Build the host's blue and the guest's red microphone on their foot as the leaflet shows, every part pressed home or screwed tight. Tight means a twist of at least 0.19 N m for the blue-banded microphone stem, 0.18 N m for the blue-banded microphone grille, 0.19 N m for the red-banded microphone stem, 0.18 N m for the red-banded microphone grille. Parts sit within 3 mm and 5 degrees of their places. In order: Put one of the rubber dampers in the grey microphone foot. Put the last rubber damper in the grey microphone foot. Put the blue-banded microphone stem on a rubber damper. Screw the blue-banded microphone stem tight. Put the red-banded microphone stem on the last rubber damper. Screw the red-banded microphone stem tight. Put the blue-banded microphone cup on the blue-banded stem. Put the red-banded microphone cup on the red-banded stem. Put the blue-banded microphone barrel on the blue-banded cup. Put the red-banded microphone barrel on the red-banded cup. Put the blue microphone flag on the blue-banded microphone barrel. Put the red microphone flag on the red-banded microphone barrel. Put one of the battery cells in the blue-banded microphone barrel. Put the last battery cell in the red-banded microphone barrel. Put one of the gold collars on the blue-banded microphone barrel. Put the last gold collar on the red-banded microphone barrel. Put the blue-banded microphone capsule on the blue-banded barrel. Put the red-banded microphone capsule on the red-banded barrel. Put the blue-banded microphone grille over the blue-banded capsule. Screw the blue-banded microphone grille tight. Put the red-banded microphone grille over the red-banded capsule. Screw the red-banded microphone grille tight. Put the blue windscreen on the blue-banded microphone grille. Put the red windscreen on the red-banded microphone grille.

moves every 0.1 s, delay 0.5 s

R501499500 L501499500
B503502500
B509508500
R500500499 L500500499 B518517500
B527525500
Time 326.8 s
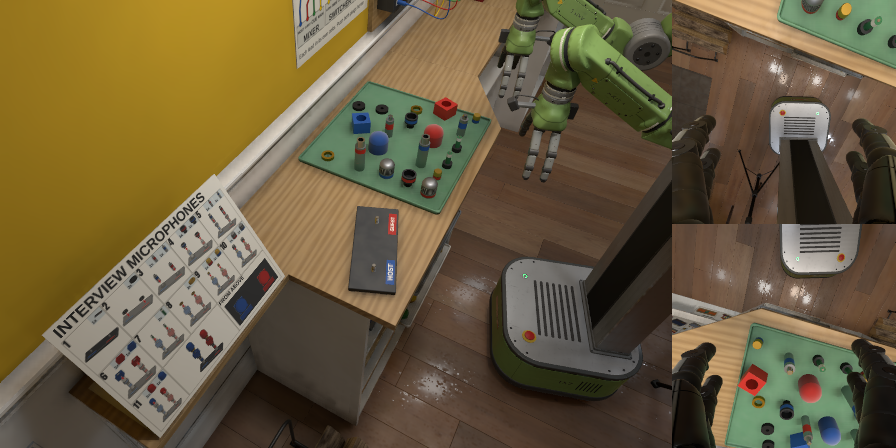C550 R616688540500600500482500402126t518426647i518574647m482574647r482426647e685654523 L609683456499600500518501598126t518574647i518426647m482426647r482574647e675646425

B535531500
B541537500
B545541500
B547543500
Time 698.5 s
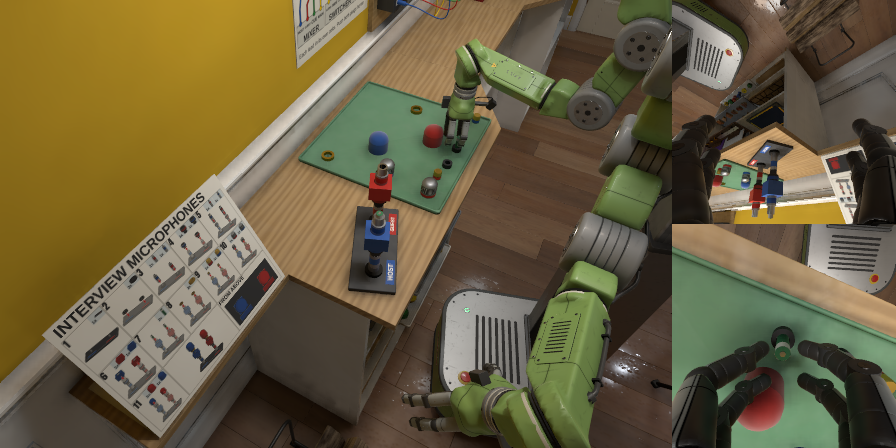C550 R583727523500600500490500400027t519479647i518521647m482521646r482478647e643664476 L547696321483587546407500464126t518574647i518426647m482426647r482574647e599647358

Rt500505500i500495500m500495500r500505500
Rt500505500i500495500m500495500r500505500
Rt500505500i500495500m500495500r500505500
Rt500505500i500495500m500495500r500505500
Rt500501500i500499500m500495500r500505500
Rm500495500r500505500
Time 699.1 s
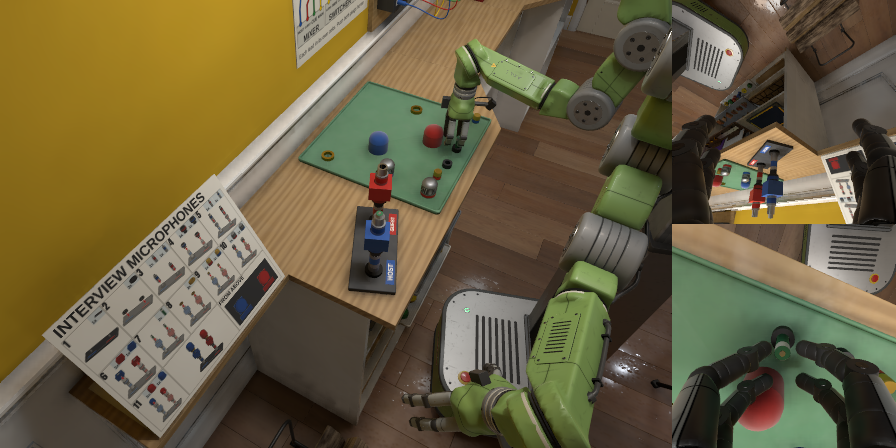C550 R583727523500600500490500400019t519483647i518518647m482517647r482482647e643664476 L547696321483587546407500464126t518574647i518426647m482426647r482574647e599647358

Rt500500499m500495500r500505500
Rm500495500r500505500
Rt500504498i500495498m500497498r500503498
Rt500509497i500488495m500491495r500509495
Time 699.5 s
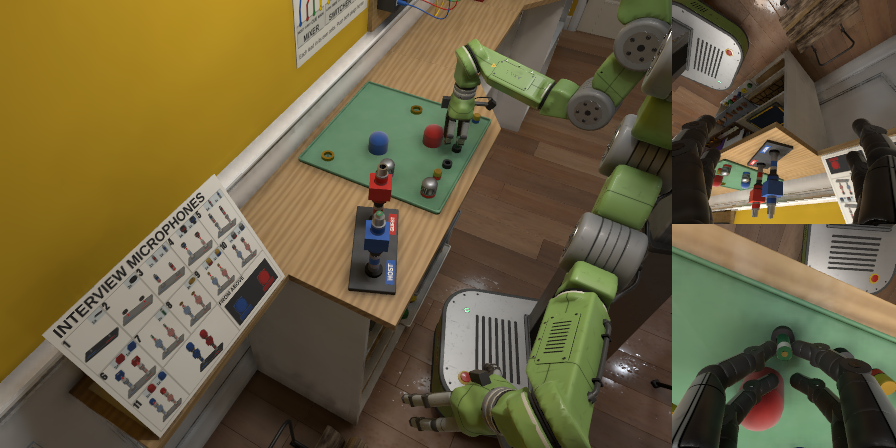C550 R583727523500600500490500400011t519487647i518514647m482512647r482488647e643664476 L547696321483587546407500464126t518574647i518426647m482426647r482574647e599647358

Ri500488495m500491495r500509495
hold
Ri500488495r500509496
Rt500508497i500487495m500491496
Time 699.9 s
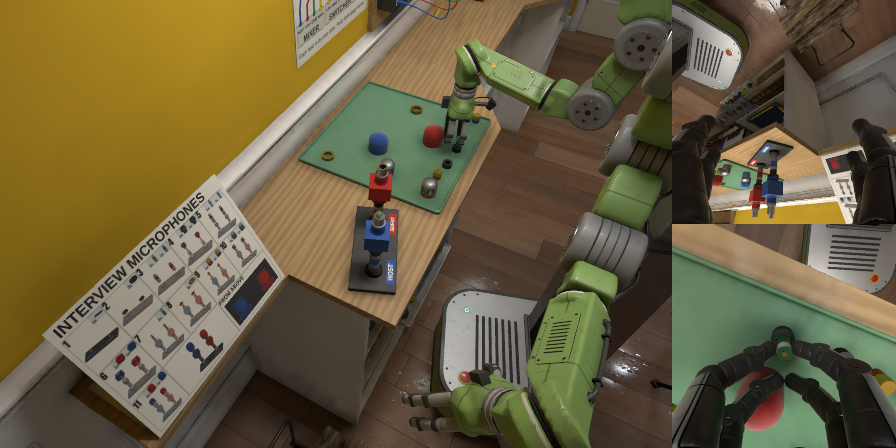C550 R583727523500600500490500400012t519486647i518515647m482507647r482493647e643664476 L547696321483587546407500464126t518574647i518426647m482426647r482574647e599647358

hold
Rm500490496r500510496
Rt500509496i500486495m500490495r500510495
Rm500489495r500511495
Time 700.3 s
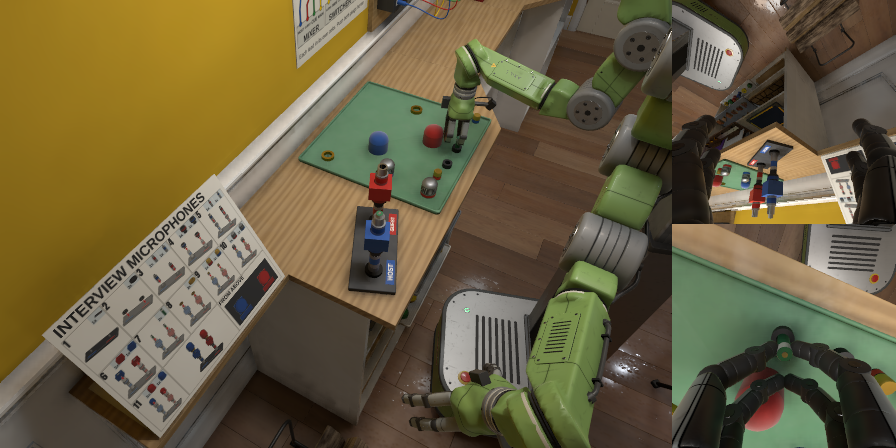C550 R583727523500600500490500400009t519488646i518514646m482506645r482494645e643664476 L547696321483587546407500464126t518574647i518426647m482426647r482574647e599647358

Rt500510496i500486494
Ri500485494
Rm500488494r500512494
R500498501t500511495i500484493r500513494
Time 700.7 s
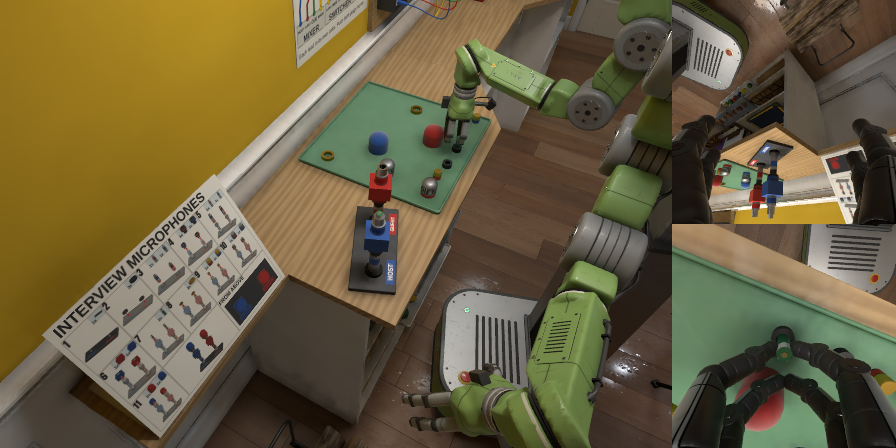C550 R583727523500600500490500400009t519488647i518513646m482506645r482494645e643664476 L547696321483587546407500464126t518574647i518426647m482426647r482574647e599647358

R500494501m500487494
R501489500r500513493
R501483500t500512495i500483492m500486493r500514493
R500477498i500482492
R498472496t500513494i500481491m500485492r500515492
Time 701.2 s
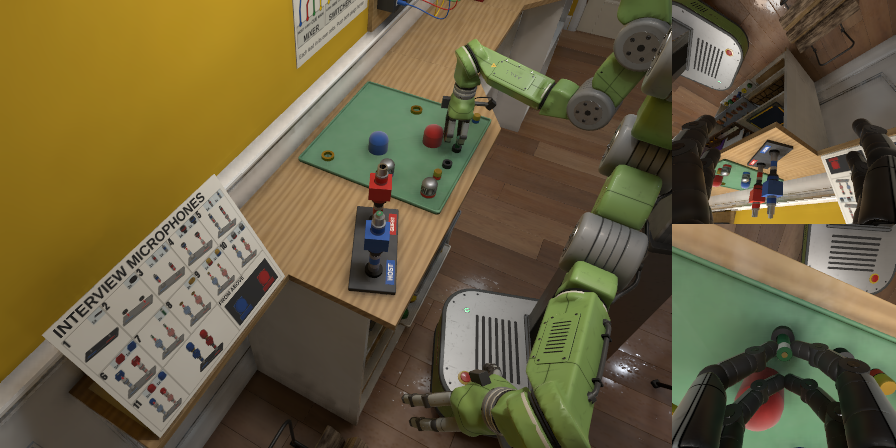C550 R583726523500600500490500400009t519488646i518513647m482505645r482494645e643663476 L547696321483587546407500464126t518574647i518426647m482426647r482574647e599647358

R491473488t500514494i500480491m500483491r500517491
R481478475t500515493i500478489m500481490r500519490
R474483467t500516493i500477489
R472485464
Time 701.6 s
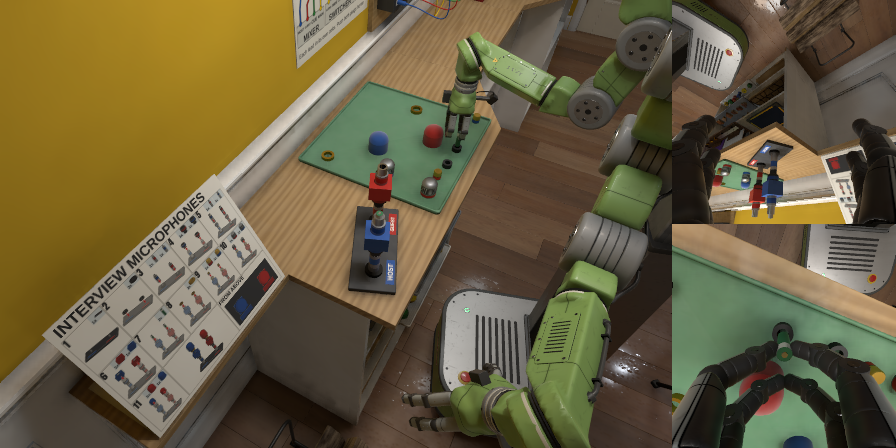C550 R582719523500600500490500400008t519488646i518513646m482505645r482494645e643662476 L547696321483587546407500464126t518574647i518426647m482426647r482574647e599647358

R471485464
R471485464
R471484464
R472484463
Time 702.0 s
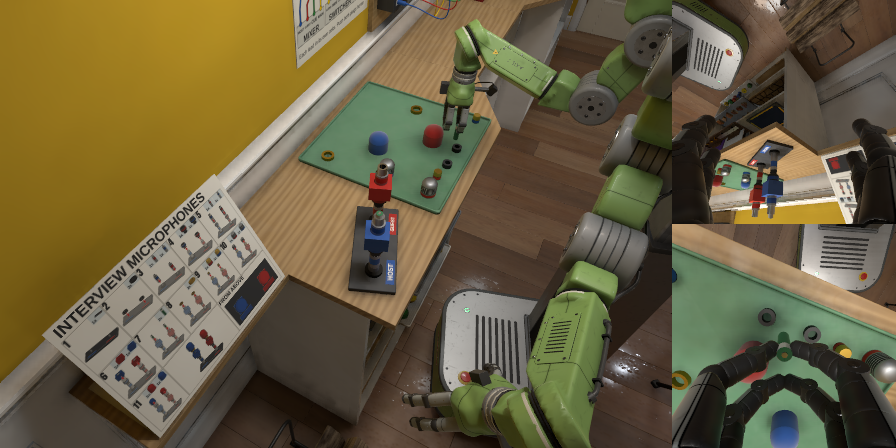C550 R575709513500600501490501400008t519489646i518513646m482505645r482495645e643661479 L547696321483587546407500464126t518574647i518426647m482426647r482574647e599647358

R471483464
R471482466
R472480467
R472477468
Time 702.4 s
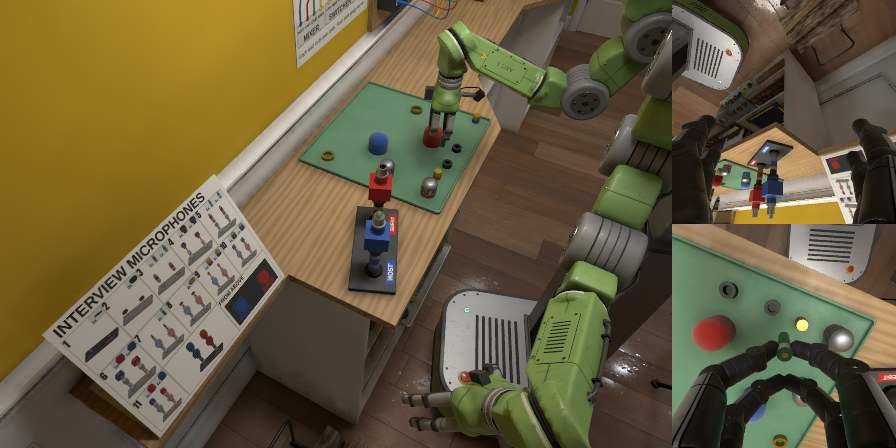C550 R563703497500600501490501400008t519489646i518513646m482505645r482495645e635660483 L547696321483587546407500464126t518574647i518426647m482426647r482574647e599647358

R472475468
R473473469
R473472470
R473472471
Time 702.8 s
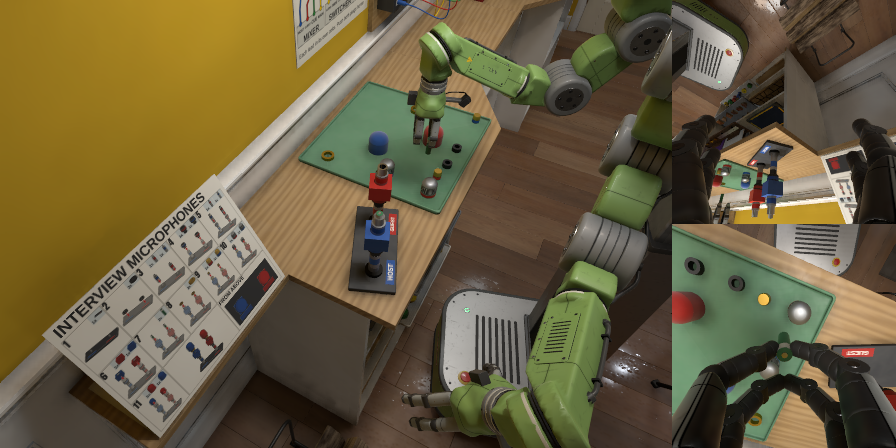C550 R550695482501600501490501400008t519489646i518513646m482505645r482495645e623658483 L547696321483587546407500464126t518574647i518426647m482426647r482574647e599647358

R474473472
R475474473
R477477475
R480481478
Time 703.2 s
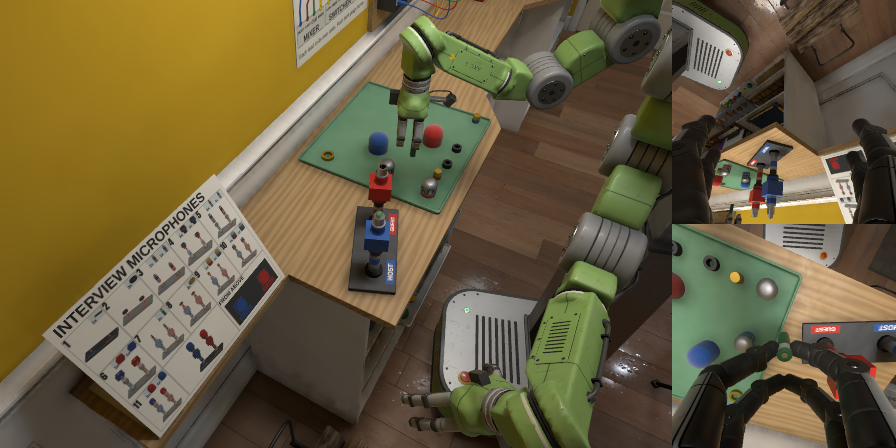C550 R538684468501600501490501400008t519489646i518513646m482505645r482495645e608650479 L547696321483587546407500464126t518574647i518426647m482426647r482574647e599647358

R485491483
R490502487
R494508492
R497506496
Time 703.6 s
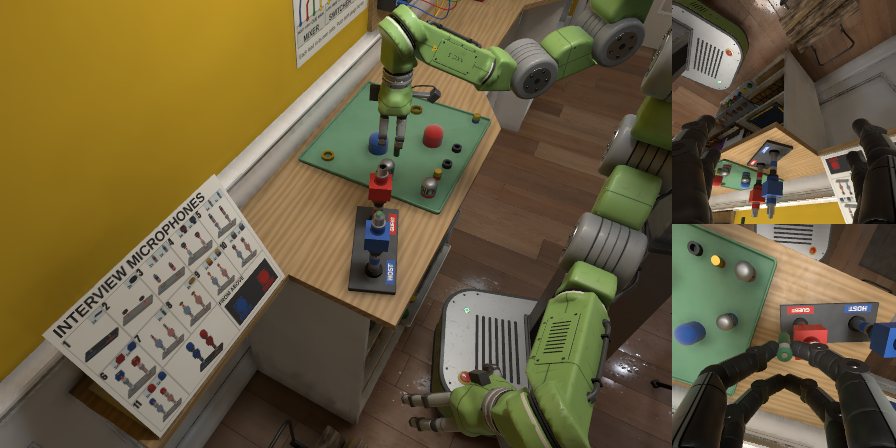C550 R526674455501600501490501400008t519489646i518513646m482505645r482495645e595639474 L547696321483587546407500464126t518574647i518426647m482426647r482574647e599647358

R500503499
hold
R501500501
hold
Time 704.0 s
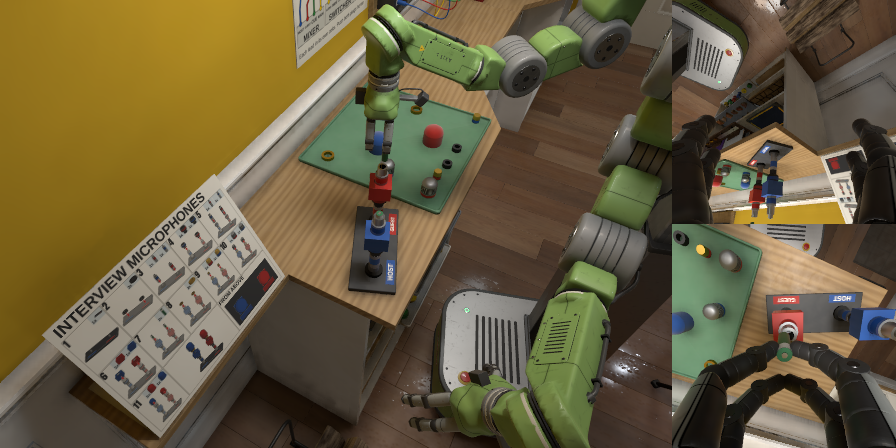C550 R520673449501600500490500400008t519489646i518513646m482505645r482495645e589639470 L547696321483587546407500464126t518574647i518426647m482426647r482574647e599647358

hold
R502500501
R503501500
R503502500
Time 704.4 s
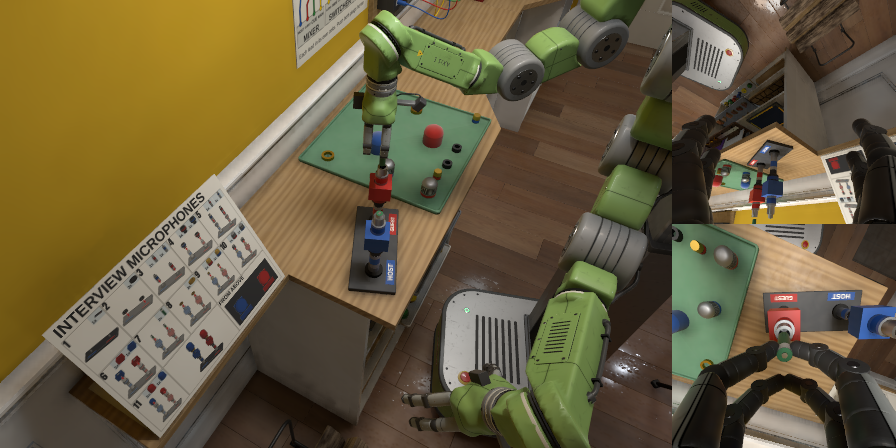C550 R520674449500600500490500400008t519489646i518513646m482505645r482495645e589640470 L547696321483587546407500464126t518574647i518426647m482426647r482574647e599647358

Re501498500
R501500501
R501500501
hold
hold
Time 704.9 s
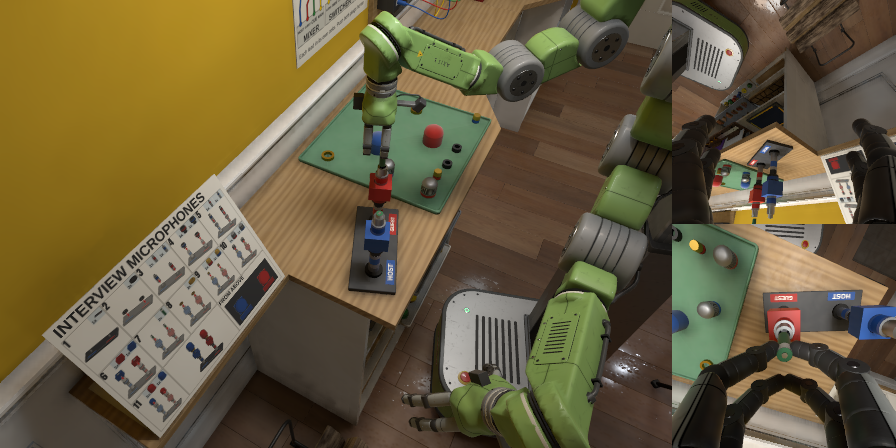C550 R520675448500600500490500400008t519489646i518513646m482505645r482495645e589640470 L547696321483587546407500464126t518574647i518426647m482426647r482574647e599647358

hold
hold
R502499501
R502498501
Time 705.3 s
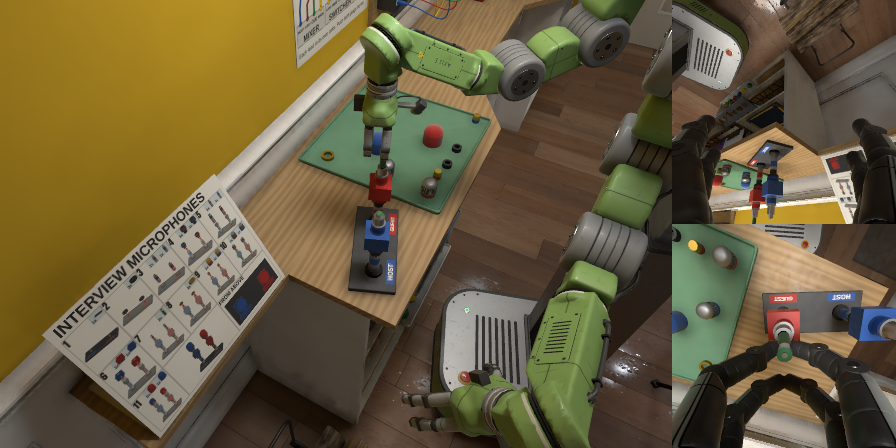C550 R520676448500600500490500400008t519489646i518513646m482505645r482495645e590640470 L547696321483587546407500464126t518574647i518426647m482426647r482574647e599646358

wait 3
R502500501
R502501501
hold
R501500501
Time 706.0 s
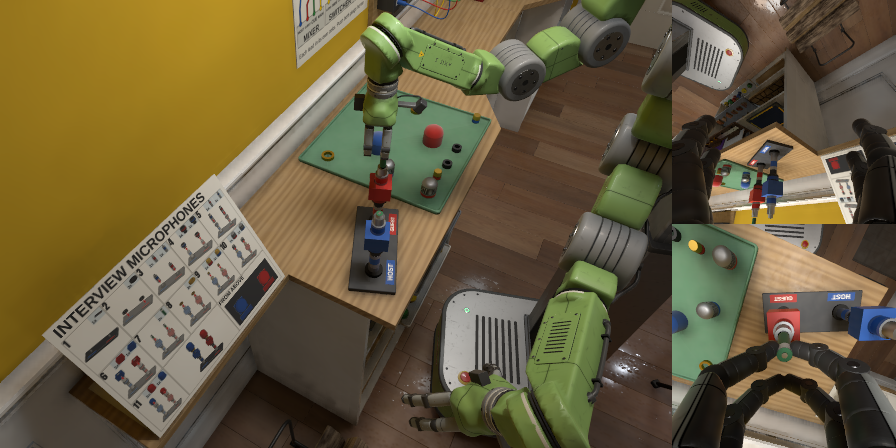C550 R520675448500600500490500400008t519489646i518513646m482505645r482495645e590640470 L547696321483587546407500464126t518574647i518426647m482426647r482574647e599646358

R501501501
hold
R501501501
R502501501
R502502501
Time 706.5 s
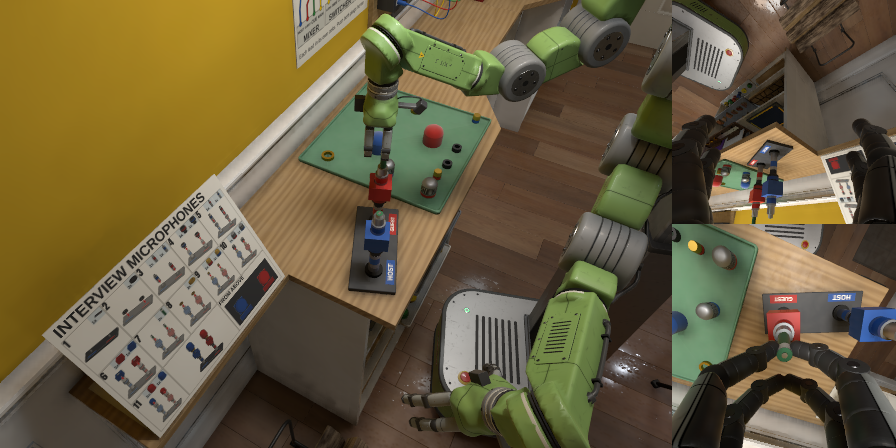C550 R521676448500600500490500400008t519489646i518513646m482505645r482495645e590640470 L547696321483587546407500464126t518574647i518426647m482426647r482574647e599646358

R502503501
R501503501
R501503501
R501504501
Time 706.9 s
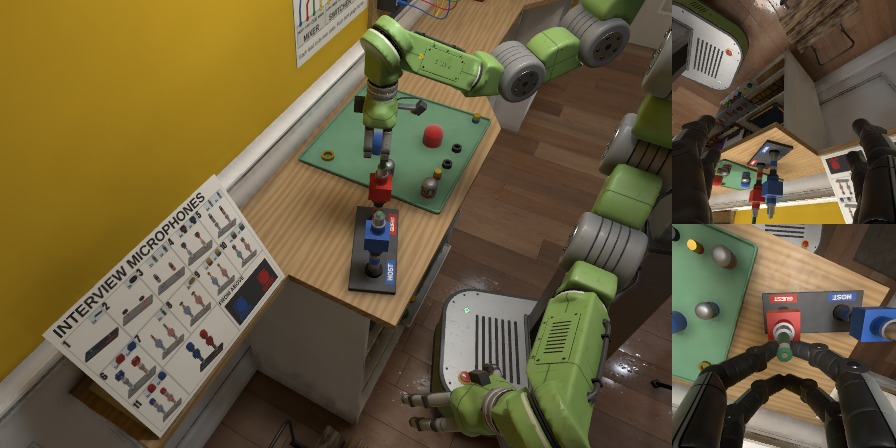C550 R521677448500600500490500400008t519489646i518513646m482505645r482495645e590641470 L547696321483587546407500464126t518574647i518426647m482426647r482574647e599646358

R501504501
R501504501
R502505501
R502505501
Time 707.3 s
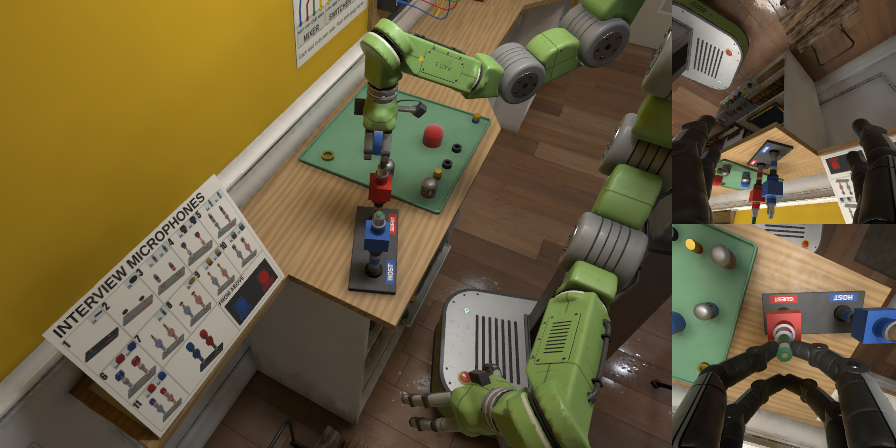C550 R521678448500600500490500400008t519489646i518513646m482505645r482495645e590642470 L547696321483587546407500464126t518574647i518426647m482426647r482574647e599646358

R501504501
R501504501
R502504501
R502503501
